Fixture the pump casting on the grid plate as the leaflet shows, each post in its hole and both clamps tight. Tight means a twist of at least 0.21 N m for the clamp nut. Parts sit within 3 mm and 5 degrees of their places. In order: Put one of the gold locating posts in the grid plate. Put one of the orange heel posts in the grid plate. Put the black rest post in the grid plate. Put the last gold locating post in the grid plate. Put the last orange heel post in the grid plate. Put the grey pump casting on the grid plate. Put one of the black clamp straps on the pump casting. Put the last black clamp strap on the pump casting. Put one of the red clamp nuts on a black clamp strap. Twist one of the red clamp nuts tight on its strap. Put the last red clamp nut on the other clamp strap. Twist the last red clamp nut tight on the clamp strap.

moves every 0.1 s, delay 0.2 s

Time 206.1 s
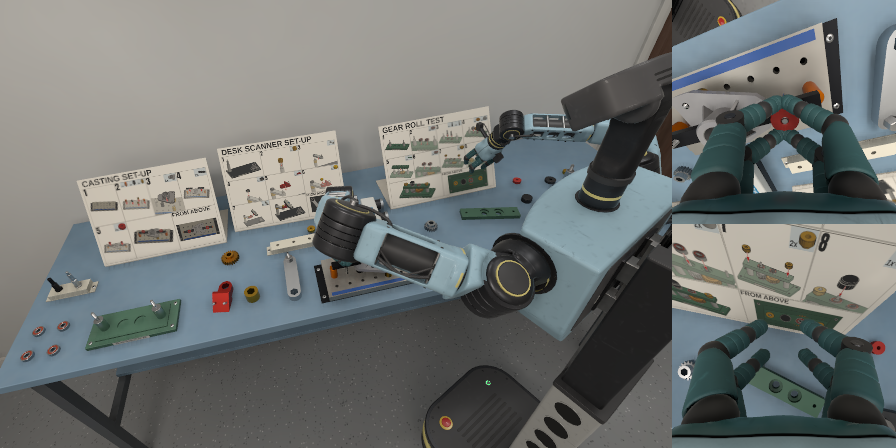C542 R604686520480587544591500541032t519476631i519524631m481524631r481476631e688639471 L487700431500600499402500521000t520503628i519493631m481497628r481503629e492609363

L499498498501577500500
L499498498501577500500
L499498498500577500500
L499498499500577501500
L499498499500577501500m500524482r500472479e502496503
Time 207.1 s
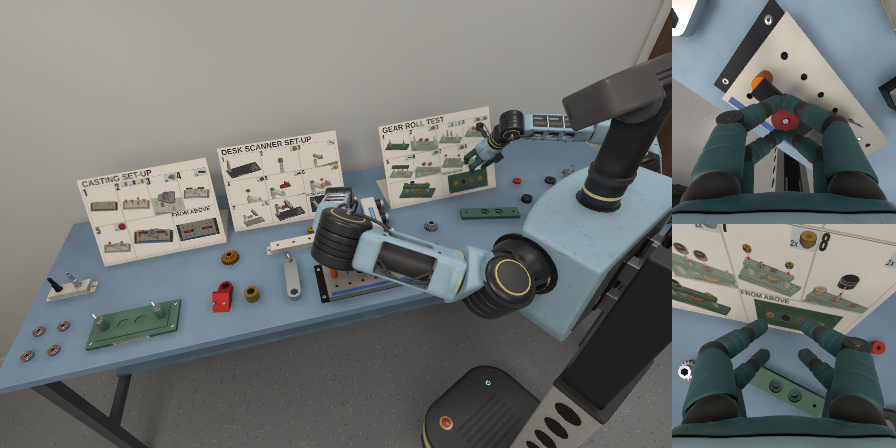C542 R603686519480587544591500541032t519476631i519524631m481524631r481476631e688639471 L487700430500600500565500576000t521503628i519493631m481498628r481504629e491612361

L501498499500577500500
L501498499500577500500e501499501
L501498499500577500500
L502497498500577500500
L502497498500577500500m500524483
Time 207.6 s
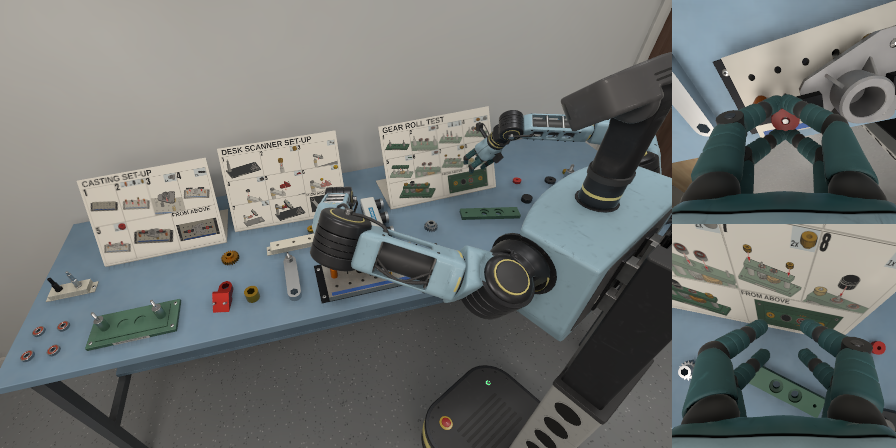C542 R603686519480587544591500541032t519476631i519524631m481524631r481476631e688639471 L487700431500600500600500493000t521503628i519493631m481498627r481504629e491612361

L502497498500577500500
L502497498500573500500
L502497497500554500500
hold
L501497497
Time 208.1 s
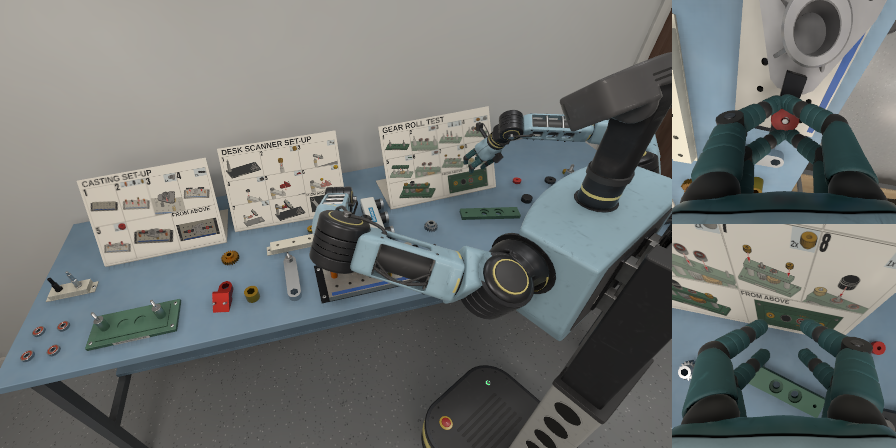C542 R603686520480587544591500541032t519476631i519524631m481524631r481476631e688639471 L487700431500600500537500407000t521503628i519493631m481498628r481504629e490613361

hold
hold
hold
Lm500524483r500472480
L501497497500499500500t499490494i500524485m500516490r500481487
L501497497500498500500t499504500i500505495m500499499r500499497
